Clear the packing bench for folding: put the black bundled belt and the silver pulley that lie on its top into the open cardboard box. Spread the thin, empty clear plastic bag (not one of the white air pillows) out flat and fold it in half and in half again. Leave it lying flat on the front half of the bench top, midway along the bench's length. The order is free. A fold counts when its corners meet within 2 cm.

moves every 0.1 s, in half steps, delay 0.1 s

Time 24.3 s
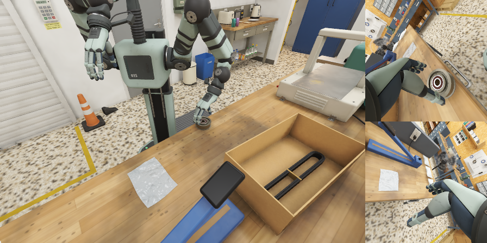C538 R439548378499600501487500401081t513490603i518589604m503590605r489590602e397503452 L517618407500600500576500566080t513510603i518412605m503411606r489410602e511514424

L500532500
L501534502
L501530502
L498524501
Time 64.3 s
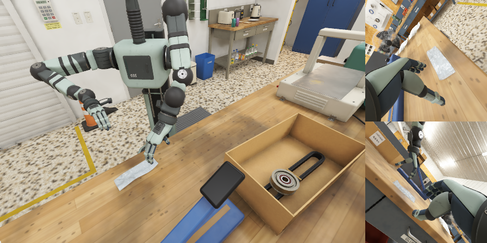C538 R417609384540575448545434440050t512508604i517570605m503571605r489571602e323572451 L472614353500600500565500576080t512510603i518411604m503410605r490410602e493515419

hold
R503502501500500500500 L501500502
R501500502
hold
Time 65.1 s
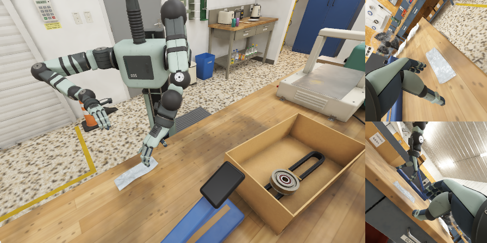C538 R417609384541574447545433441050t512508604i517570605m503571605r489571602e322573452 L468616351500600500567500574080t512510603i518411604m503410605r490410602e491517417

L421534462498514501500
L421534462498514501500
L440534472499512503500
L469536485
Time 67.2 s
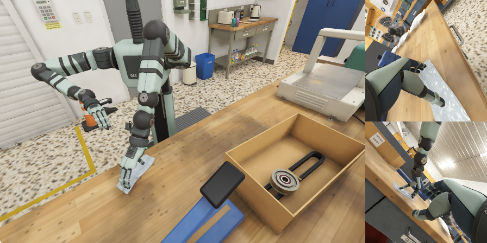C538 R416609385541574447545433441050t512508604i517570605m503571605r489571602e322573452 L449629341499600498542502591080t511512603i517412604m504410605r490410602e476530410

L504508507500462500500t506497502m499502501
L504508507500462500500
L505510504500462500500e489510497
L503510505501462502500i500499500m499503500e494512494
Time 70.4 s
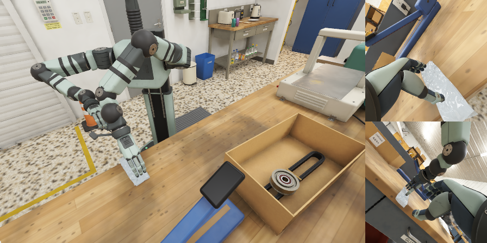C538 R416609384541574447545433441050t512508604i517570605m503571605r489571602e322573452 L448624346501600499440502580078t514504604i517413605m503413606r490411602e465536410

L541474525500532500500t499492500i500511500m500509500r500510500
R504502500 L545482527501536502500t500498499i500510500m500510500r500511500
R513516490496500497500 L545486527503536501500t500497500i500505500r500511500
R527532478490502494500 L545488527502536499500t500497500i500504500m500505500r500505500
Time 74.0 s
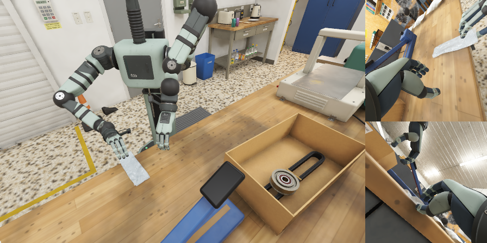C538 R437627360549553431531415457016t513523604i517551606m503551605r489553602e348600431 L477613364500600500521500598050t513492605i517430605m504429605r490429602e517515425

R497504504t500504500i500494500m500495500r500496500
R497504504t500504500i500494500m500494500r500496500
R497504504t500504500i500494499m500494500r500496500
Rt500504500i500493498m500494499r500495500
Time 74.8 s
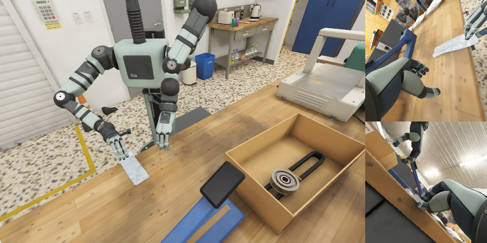C538 R437629361549553431531415457000t513528606i518542605m503540606r489543602e348601432 L477613364500600500521500598050t513492605i517430605m504429605r490429602e517515425

Rt501515495i499492497m501495498
Rt502519493i499489496m501493497
hold
hold
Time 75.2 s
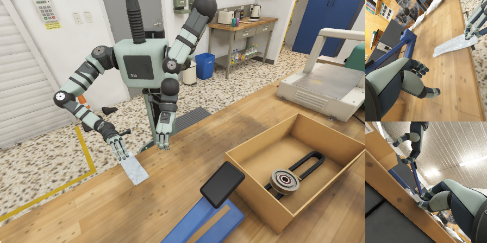C538 R437628361550553431531415457000t513529605i519541605m504540606r489539602e348601432 L477613364500600500521500598050t513492605i517430605m504429605r490429602e517515425

Rt501519493
R501500502503500501500
R502494499510500506500
R503486496516500512500
R504478495523500517500
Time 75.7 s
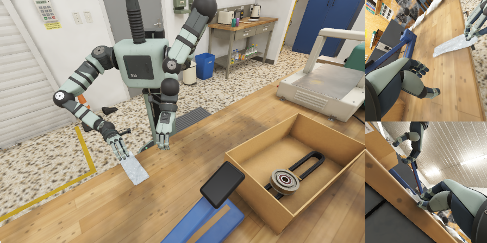C538 R437628361549556433532417454000t513530605i520540605m504540606r489539602e347599431 L477613364500600500521500598050t513492605i517430605m504429605r490429602e517515425

R505472497527500519500
R504470495528500521500
R506472494530500520500
R508476493531500522500
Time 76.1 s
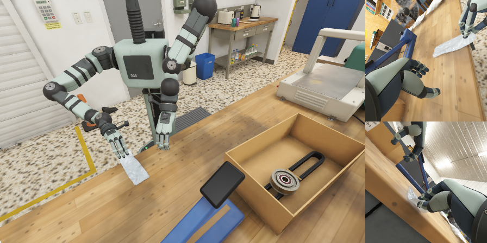C538 R438624360540573445543432440000t512530605i520539605m504540606r489539602e345586428 L477613364500600500521500598050t513492605i517430605m504429605r490429602e517515425

R509478492529500523500e522436474
R511478487529500523500e536442470
R514480483531500522500
R516484480531500522500
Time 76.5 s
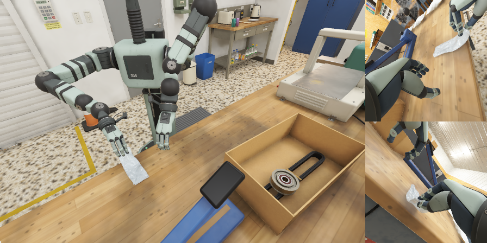C538 R439620358527588462552453428000t512530605i520539605m504540606r489539602e349572422 L477613364500600500521500598050t513492605i517430605m504429605r490429602e517515425

R519490476531502522500
R525496470530502520500
R529498465526500518500
R527502466519500514500
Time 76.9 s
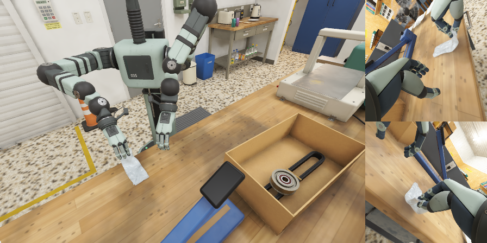C538 R443618352513598483557479420000t512530605i520539605m504540606r489539602e364561415 L477613364500600500521500598050t513492605i517430605m504429605r490429602e517515425

R523504471515500510500
R514502483508500507500
hold
hold
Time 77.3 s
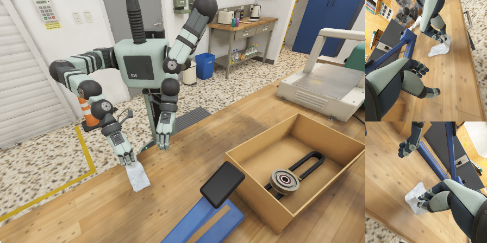C538 R448619346504600495558493419000t512530605i520539605m504540606r489539602e379558412 L477613364500600500521500598050t513492605i517430605m504429605r490429602e517515425

hold
hold
hold
L496506484501512502500t500504500i500496500m500497500r500496500
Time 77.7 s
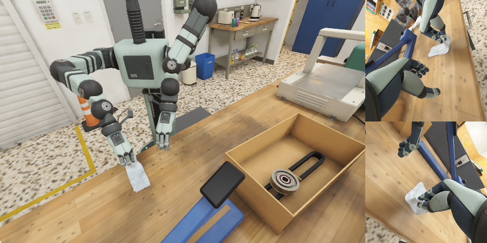C538 R448619346504600495558493419000t512530605i520539605m504540606r489539602e380558412 L477613364500600500521500598050t513492605i517430605m504429605r490429602e517515425

R499498503 L492512465502522503500t500507500i500492500m500493500r500493500
L492518449502530503500t500510500i500490500m500490500r500490500
L490522441503534505500t500511500i500490500m500489500r500490500
L488522438503538505500t500511499i500492500m500489500r500491500
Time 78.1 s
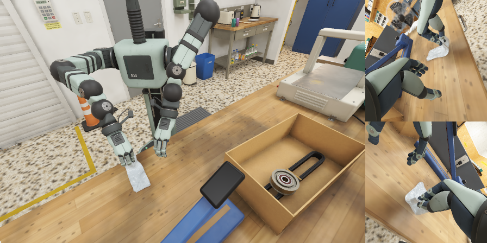C538 R448619346504600495558493419000t512530605i520539605m504540606r489539602e380558412 L476615357498600501534499594062t513498605i517423605m504423605r490423602e519519421

L487520441501538506500t500509499i500491499m500491500r500491500
L488522442501538506500
L489524449501534506500
L492532465502522503500
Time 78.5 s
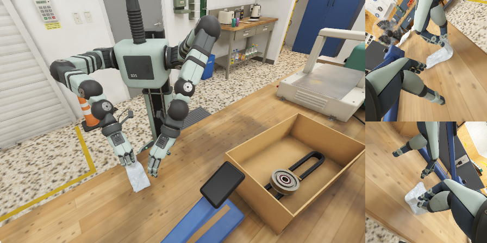C538 R448619346504600495558493419000t512530605i520539605m504540606r489539602e380558412 L474621343495600505559499580080t513510603i517412605m503411605r490411602e519530412

L493538483
L495534496498502501500
L498522501
L499510503
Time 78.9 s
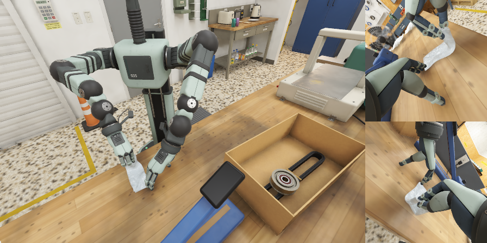C538 R448619346504600495558493419000t512530605i520539605m504540606r489539602e379558412 L473628338494600506567500574080t513511603i517412605m503411605r490410602e517539406

hold
hold
hold
L500506504i501498499m499499501
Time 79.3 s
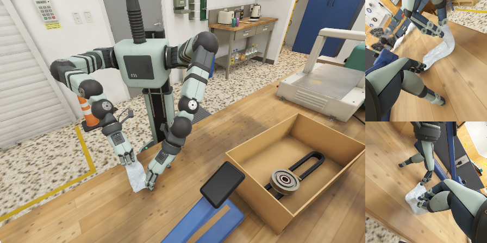C538 R448619346504600495558493419000t512530605i520539605m504540606r489539602e380558412 L472629338493600504567502574080t513511603i517412605m504411605r490410602e517539406

hold
Li501497499m499498501
hold
hold
Li500499500m500498500
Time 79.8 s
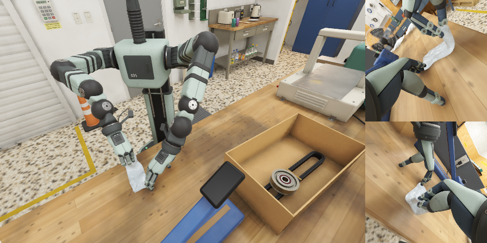C538 R448619346504600495558493419000t512530605i520539605m504540606r489539602e380558412 L472629338493600504567502574080t513511603i518410604m503411606r490410602e517539406

Li499501500
R499500498
R506502485
R510504474
R513506470 Lm500497500
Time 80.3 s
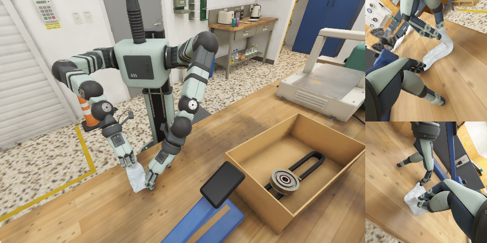C538 R449619344504600495558493419000t512530605i520539605m504540606r489539602e381559412 L472629338493600504567502574080t513511603i517411604m503411605r490410602e517539406

R512508468499500498500
R511508471496500497500
R510510474
R510512476496500497500 Lm499497500
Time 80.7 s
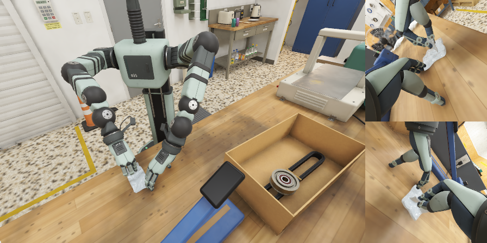C538 R452621337505600494558492419000t512530605i520539605m504540606r489539602e390561411 L473629338493600504567502574080t513511603i517411604m504411605r490410602e517539406

R507512480496500497500
R503506489
hold
hold
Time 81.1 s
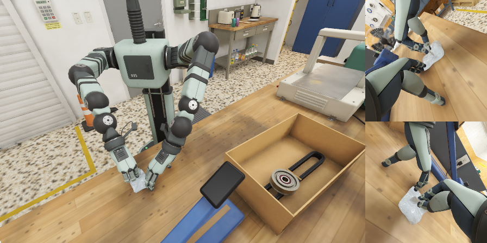C538 R454623333506600492558490419000t512530605i520539605m504540606r489539602e395563411 L473629338493600504567502574080t513511603i517411604m504410605r490410602e517539406

hold
Lm499498500
hold
R497500502
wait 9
Lm500499500
hold
hold
Lm499499501
hold
hold
hold
hold
hold
Lm500499500
hold
hold
hold
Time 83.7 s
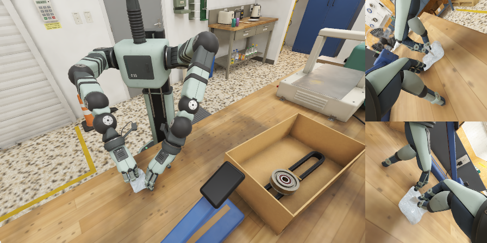C538 R454623333506600492558490419000t512530605i520539605m504540606r489539602e395563411 L473629338493600504567502574080t513511603i517411604m503410605r490410602e517539406

hold
hold
hold
hold
hold
hold
hold
hold
hold
hold
hold
hold
hold
hold
hold
hold
hold
hold
hold
hold
hold
hold
hold
hold
hold
hold
hold
Lm499500501
hold
hold
hold
hold
hold
hold
Lm500499500
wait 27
L501488506t500494501i500506501m500501500r500501500
L504470511503496496500t500491501i500510501m500505500r500505500
L512460525500484496500t500491501m500509500r500508500
L523460545496470493500t500494500i500507500m500511500r500510500
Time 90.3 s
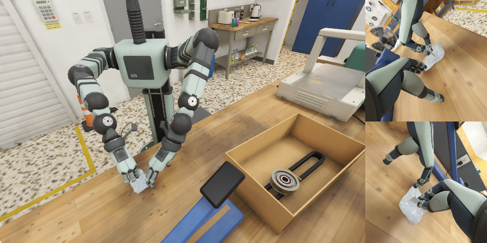C538 R454623333506600492558490419000t512530605i520539605m504540606r489539602e395563411 L473625339494600505566500576075t513504604i517418605m503413605r490413602e517537407

L529464555496464493500t500494500i500505500m500505500r500505500
L529468555496464493500m500505500r500504500
R503502498499502498500 L523476545496472493500m500501500r500504500
R512504493500504500500 L519482533499478494500m500504500e506478522
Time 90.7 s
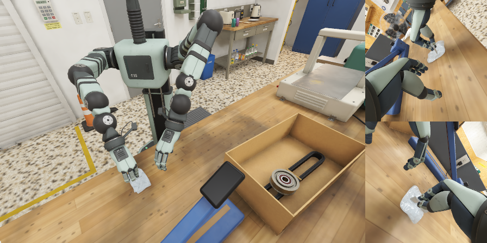C538 R454623333506599492558490419000t512530605i520539605m504540606r489539602e395563411 L480618350498600500545500590062t513497604i517424605m503422605r490421602e521525417

R517506493500506500500 L510490517500488496500
R516504496 Lm500502500
R506502499 L497498504500500500500
hold
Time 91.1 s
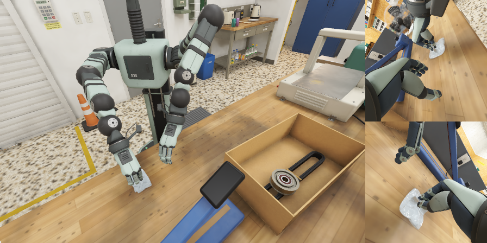C538 R457624331506599492556490418000t512530605i520539605m504540606r489539602e402565412 L482617353500600500538500593060t513497604i517425605m503424605r490424602e522522420

R497498504
R498498505500502500500
hold
hold
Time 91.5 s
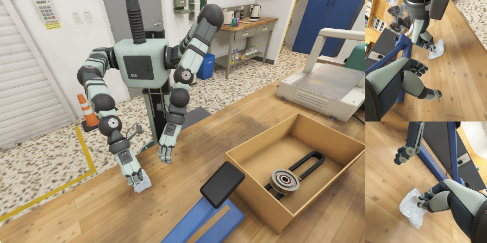C538 R457624331506600492555490417000t512530605i520539605m504540606r489539602e403565412 L481616353500600500538500593060t513497604i517425605m503424605r490424602e522522420

R497498504
hold
hold
L497498502
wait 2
